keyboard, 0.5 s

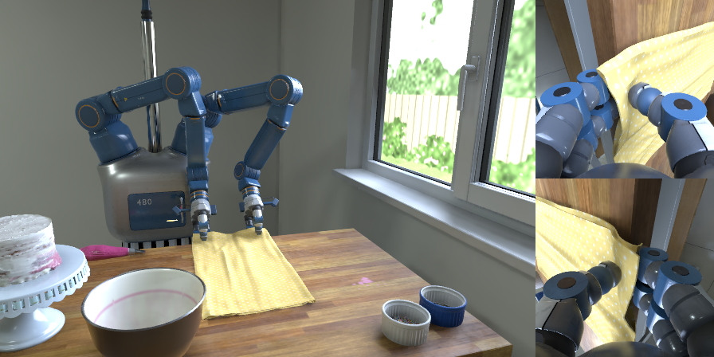R -200 451 1114, 18 73 -66, -19 68 71, 5, tips 0 -14 116, 15 13 121, -15 13 121. L -31 449 1160, 18 73 -65, 19 -68 -71, 6, tips 0 14 116, 15 -14 119, -16 -15 119. Camera 469, 0 23 97, 100 -1 0

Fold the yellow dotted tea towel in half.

R> a1 f1 w3 x5 thumb 0 7 0 index 0 -4 -1 middle 0 -4 -1 L> a1 f2 w3 x6 thumb 0 -7 1 index 0 4 -1 middle 0 5 -1
